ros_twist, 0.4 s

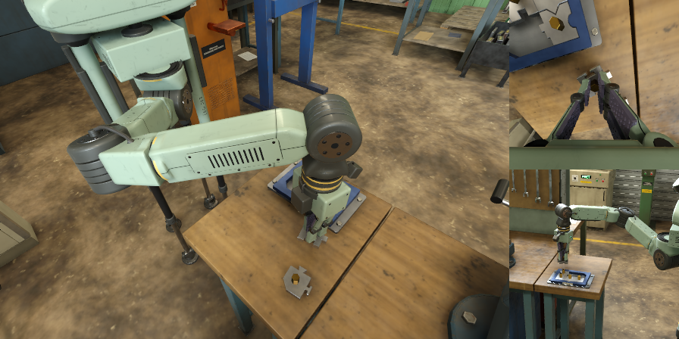R 755 52 64, 0 0 -100, 99 -13 0, 12. Base. Camera 924 -182 523, -58 38 -72, 60 80 -7

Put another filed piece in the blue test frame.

twist: {linear: {x: -0.041, y: 0.038, z: 0.042}, angular: {x: 0.00, y: 0.00, z: 0.72}}
gripper: {position: 0.007}
cmd_vel: {linear: {x: 0.000, y: 0.000}, angular: {z: 0.000}}
